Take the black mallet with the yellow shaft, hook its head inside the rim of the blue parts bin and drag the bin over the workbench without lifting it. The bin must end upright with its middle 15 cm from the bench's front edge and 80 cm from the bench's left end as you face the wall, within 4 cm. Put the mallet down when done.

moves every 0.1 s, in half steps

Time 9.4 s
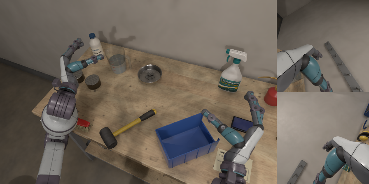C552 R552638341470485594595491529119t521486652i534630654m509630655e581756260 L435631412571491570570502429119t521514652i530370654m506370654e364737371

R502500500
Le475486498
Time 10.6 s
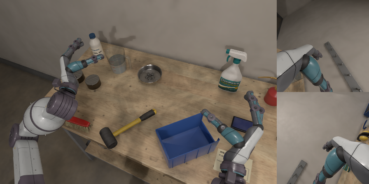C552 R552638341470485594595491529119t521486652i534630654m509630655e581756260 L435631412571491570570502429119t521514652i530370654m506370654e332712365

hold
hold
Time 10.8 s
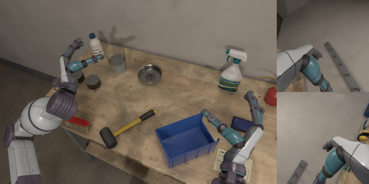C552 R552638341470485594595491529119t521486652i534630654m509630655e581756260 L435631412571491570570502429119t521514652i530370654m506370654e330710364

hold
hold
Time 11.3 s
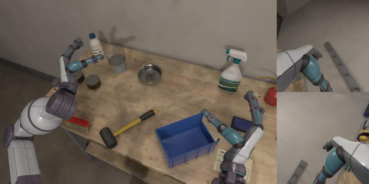C552 R552638341470485594595491529119t521486652i534630654m509630655e581756260 L435631412571491570570502429119t521514652i530370654m506370654e330710364

Re540472452
Re545464443
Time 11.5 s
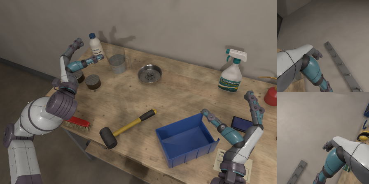C552 R552639341470485594595491529119t521486652i534630654m509630655e585753256 L435631412571491570570502429119t521514652i530370654m506370654e330710364

R500498498e542462442
Re542460440
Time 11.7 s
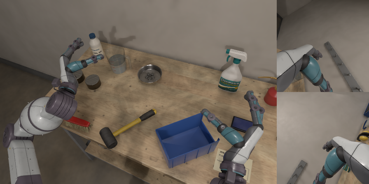C552 R552638341470485594595492529119t521486652i534630654m509630655e589749249 L435631412571491570570502429119t521514652i530370654m506370654e330710364

Re540458440
Re537456445
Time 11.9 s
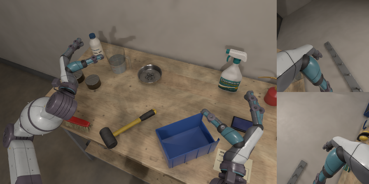C552 R552638341470485594595492529119t521486652i534630654m509630655e594744243 L435631412571491570570502429119t521514652i530370654m506370654e330710364

Re535452445
Re533450443
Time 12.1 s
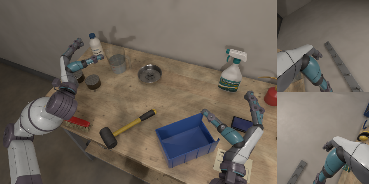C552 R552638341470485594595492529119t521486652i534630654m509630655e597739237 L435631412571491570570502429119t521514652i530370654m506370654e330710364

Re529450444
Re525450449
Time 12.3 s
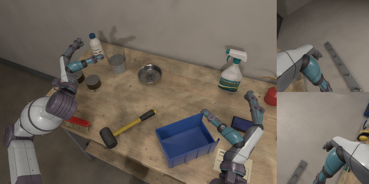C552 R552638341470485594595491529119t521486652i534630654m509630655e600733232 L435631412571491570570502429119t521514652i530370654m506370654e330710364

Re522454453
hold
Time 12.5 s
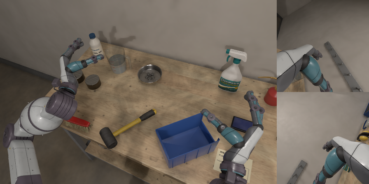C552 R552638341470485594595492529119t521486652i534630654m509630655e603728227 L435631412571491570570502429119t521514652i530370654m506370654e330710364

hold
hold
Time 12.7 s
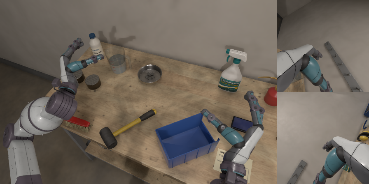C552 R552638341470485594595491529119t521486652i534630654m509630655e603727226 L435631412571491570570502429119t521514652i530370654m506370654e330710364

hold
hold
R500498500 L500498500
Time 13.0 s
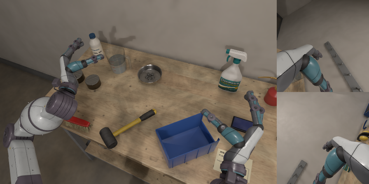C552 R552638341470485594595491529119t521486652i534630654m509630655e603727226 L435631412571491570570502429119t521514652i530370654m506370654e330710364

R500490498e487522527 L500490498e526522510
R500478498e471540554 L498478498e558542520
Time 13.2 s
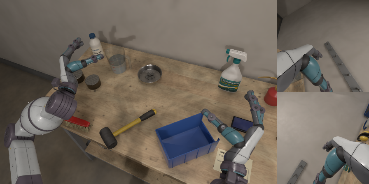C552 R552637341470485594595491529119t521486652i534630654m509630655e602729228 L435629412571491569570502428119t521514652i530370654m506370654e332712365

R500466500e461536566 L498468502e575542521
R500454500502500500500e458522571 L500456502e585532519
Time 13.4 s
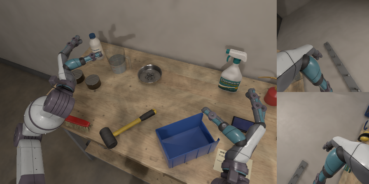C552 R552634341470485594595491529119t521486652i534630654m509630655e598733235 L435626412572492569570502428119t521514652i530370654m506370654e340716367

R500444498e457508575 L500444498e597522521
R500448498e461498566 L500448498e588512515
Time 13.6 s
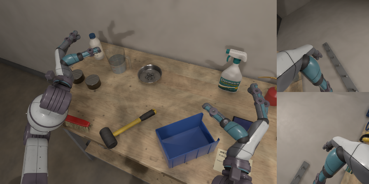C552 R551627340470484594595491529119t521486652i534630654m509630655e593734243 L434619412572492569570502428119t521514652i530370654m506370654e350718369

R500456502e468490546 L502456500e568502506
R498460502e470488536 L500460500e555496500
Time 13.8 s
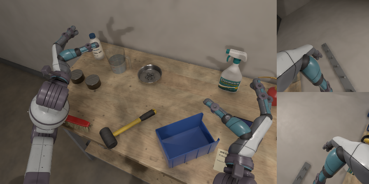C552 R551622341470484594595491529119t521486652i534630654m509630655e590733248 L435614412572492569570502428119t521514652i530370654m506370654e358718370

R500456498e468484536 L500458500e559492500
R500454498e468482538 L500454500e563490501
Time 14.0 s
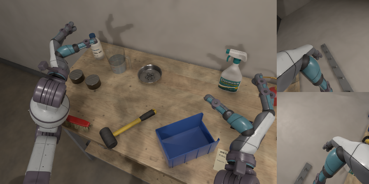C552 R551617340470484594595491529119t521486652i534630654m509630655e586731252 L434610412572491569570502428119t521514652i530370654m506370654e364717370

R500458500e470482534 L502458502e560490497
R500462502e467482530 L502462502e558490496
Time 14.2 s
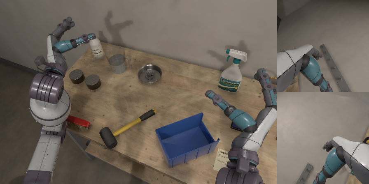C552 R551612340470484594595491529119t521486652i534630654m509630655e583728256 L435605412572491569570502428119t521514652i530370654m506370654e371715370

R500460502e462480537 L500460500e570488494
R500460502e458482540 L500460500e577490490
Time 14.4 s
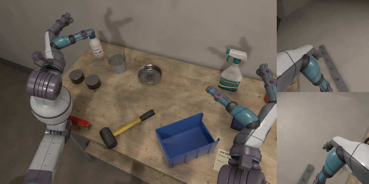C552 R551609340470484594595491529119t521486652i534630654m509630655e579726260 L435602412572491569570502428119t521514652i530370654m506370654e378714370

R500468502e454488537 L502468502e578494484
R503480504e448498528 L503480504e577502476
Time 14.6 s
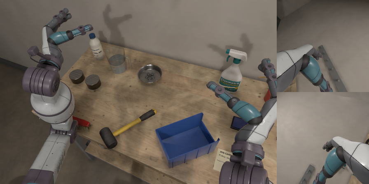C552 R551604341470484594595491529119t521486652i534630654m509630655e574725264 L435596412572491569570502428119t521514652i530370654m506370654e387713368

R503494504e450508529 L503494504e577512478
R500502502498500500500e470510524 L503502504e553512488
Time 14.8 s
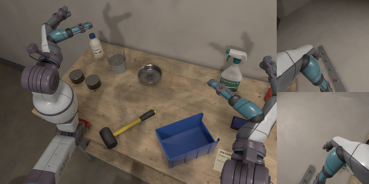C552 R552603341470484594595491529119t521486652i534630654m509630655e569726267 L435595412572491569570502428119t521514652i530370654m506370654e395714365

Re490502514 Le522506498
L500496500500500500500
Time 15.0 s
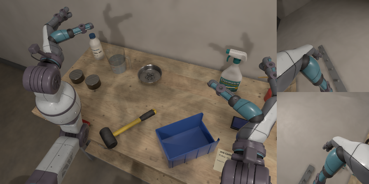C552 R552604341470485594595491529119t521486652i534630654m509630655e567727268 L435596413571491569570502428119t521514652i530370654m506370654e398715365

hold
hold
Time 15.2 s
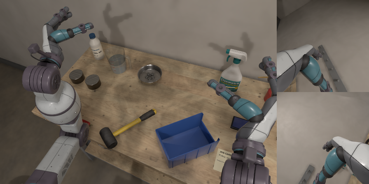C552 R552604341470485594595491529119t521486652i534630654m509630655e567726268 L435596413572492569570502428119t521514652i530370654m506370654e398715365

Le474494505
Le443486508
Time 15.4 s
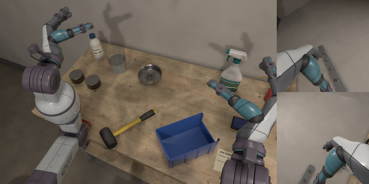C552 R552604341470485594595491529119t521486652i534630654m509630655e567726268 L435596412572492569570502428119t521514652i530370654m506370654e395715365

Le426480509
R498498500 L498498498500500500500e424478508
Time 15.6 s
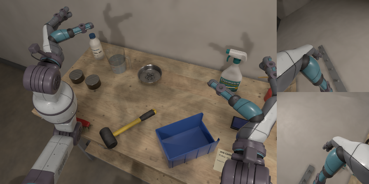C552 R552604341470485594595491529119t521486652i534630654m509630655e567726268 L435596413571492570570502429119t521514652i530370654m506370654e388713366

Le426474505
L500498498e425472503
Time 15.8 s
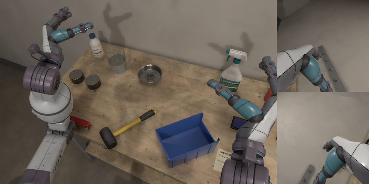C552 R552603341470485594595491529119t521486652i534630654m509630655e567726268 L435596412571491570570502429119t521514652i530370654m506370654e380710367

Le427470503
Le429468501
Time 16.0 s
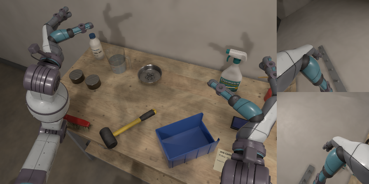C552 R552604341470485594595491529119t521486652i534630654m509630655e567726268 L435596412571492570570502429119t521514652i530370654m506370654e372707367

Le429466499
Le430462496
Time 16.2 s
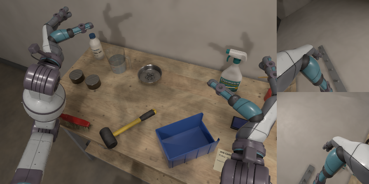C552 R552603341470485594595491529119t521486652i534630654m509630655e567726268 L435596413571491570570502429119t521514652i530370654m506370654e364703367

L500498498e434462496
Le440464494
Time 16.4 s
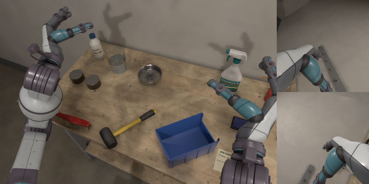C552 R552603341470485594595491529119t521486652i534630654m509630655e567726268 L435596412571491570570502429119t521514652i530370654m506370654e357699367

hold
hold
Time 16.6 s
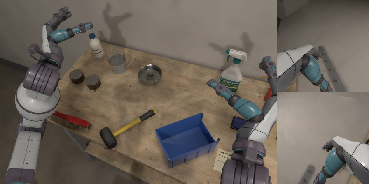C552 R552603341470485594595491529119t521486652i534630654m509630655e567726268 L435596412571491570570502429119t521514652i530370654m506370654e353696366

hold
hold
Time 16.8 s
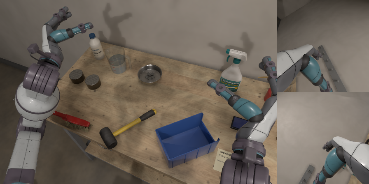C552 R552604341470485594595491529119t521486652i534630654m509630655e567726268 L435596412571492570570502429119t521514652i530370654m506370654e353696366

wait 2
R498500500
R491500508500498498500
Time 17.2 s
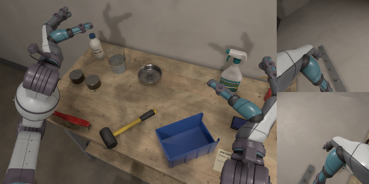C552 R552604341470485594595491529119t521486652i534630654m509630655e567726268 L435596412571492570570502428119t521514652i530370654m506370654e353696366

R479500518497494494500
R463502529494488489500
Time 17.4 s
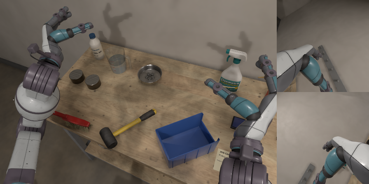C552 R549604343468487594594490531119t521486652i534630654m509630655e567726269 L435596412571492570570502428119t521514652i530370654m506370654e353696366

R446504538491484483500
R431508547488480478500
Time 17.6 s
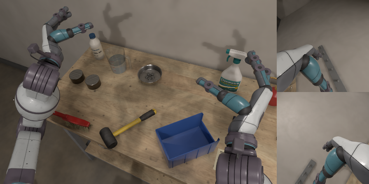C552 R543604347461492592592485537119t521486652i534630654m509630655e567724270 L435596412571492570570502429119t521514652i530370654m506370654e353696366

R416512552485474474500e513472514
R402518556485470472500e513468516
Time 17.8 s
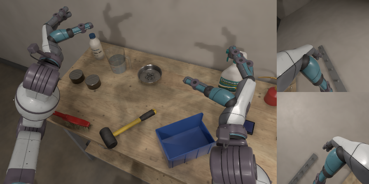C552 R534606353453501588586479546119t521486652i534630654m509630655e569721272 L435596412571492570570502429119t521514652i530370654m506370654e353696366

R391524558484466468500e513466518
R380534556483462464500e512462520
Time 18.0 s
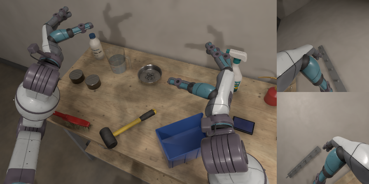C552 R525608357446509583580474555119t521486652i534630654m509630655e570717274 L435596412571492570570502429119t521514652i530370654m506370654e353696366

R373542553483460462500e512458522
R368552548483458460500e512454522
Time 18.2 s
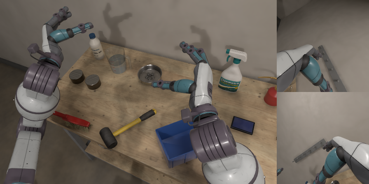C552 R507614364435525571563466570119t521486652i534630654m509630655e571713277 L435596412571492570570502429119t521514652i530370654m506370654e353696366

R367562540485454460500e514450520
R368572532483452460500e514448520 Le494498499
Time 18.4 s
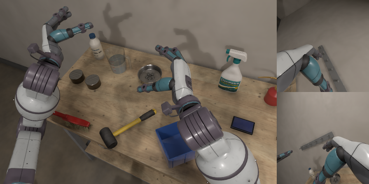C552 R495619367430536562550463578119t521486652i534630654m509630655e572707279 L435596412571492570570502429119t521514652i530370654m506370654e353696366

R377580526483452462500e512444520
R384586519483450464500e511442518
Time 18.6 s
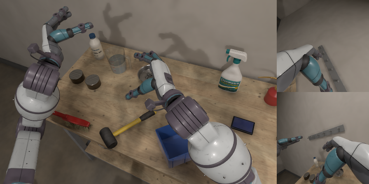C552 R477631370427554542524462590119t521486652i534630654m509630655e573701282 L435596412571492570570502429119t521514652i530370654m506370654e353696366

R396594510484450466500e511442518
R410594506485454470500e511440516
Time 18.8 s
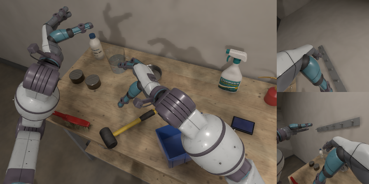C552 R465641371429566525502466594119t521486652i534630654m509630655e574695284 L435596412571492570570502429119t521514652i530370654m506370654e352696366

R425596501483456475500e511438514
R439594499484458478500e510438510
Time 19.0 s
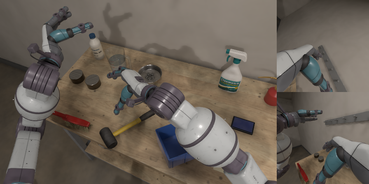C552 R457652370433574509483473595119t521486652i534630654m509630655e576688286 L435596412571492570570502429119t521514652i530370654m506370654e353696366

R455594500485462482500e510440508
R470590503485466486500e509438506
